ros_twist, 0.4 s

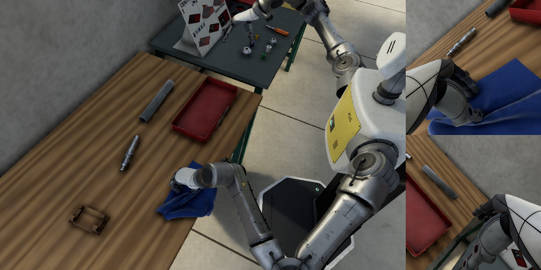R 539 -379 1068, 0 0 -100, 100 0 0, 104, tips 9 -10 133, 25 112 135, 7 113 135, -11 113 131. L 635 250 836, 0 0 -100, -96 29 0, 32, tips 14 -26 135, 25 -74 135, 7 -74 135, -12 -74 132. Base. Camera 534 756 1803, 7 -62 -78, -98 -17 5

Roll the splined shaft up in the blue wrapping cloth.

right_twist: {linear: {x: 0.000, y: 0.001, z: 0.000}, angular: {x: 0.00, y: 0.00, z: 0.00}}
right_gripper: {position: 0.104}
right_thumb: {thumb_x: 0.000, thumb_y: 0.000, thumb_z: 0.000}
right_index: {index_x: 0.000, index_y: 0.000, index_z: 0.000}
right_middle: {middle_x: 0.000, middle_y: 0.000, middle_z: 0.000}
right_ring: {ring_x: 0.000, ring_y: 0.000, ring_z: 0.000}
left_twist: {linear: {x: -0.082, y: 0.028, z: -0.001}, angular: {x: -0.01, y: -0.01, z: 0.23}}
left_gripper: {position: 0.035}
left_thumb: {thumb_x: 0.001, thumb_y: -0.004, thumb_z: -0.001}
left_index: {index_x: 0.000, index_y: 0.000, index_z: 0.000}
left_middle: {middle_x: 0.000, middle_y: 0.000, middle_z: 0.000}
left_ring: {ring_x: 0.000, ring_y: 0.000, ring_z: 0.000}
cmd_vel: {linear: {x: 0.000, y: 0.000}, angular: {z: 0.000}}
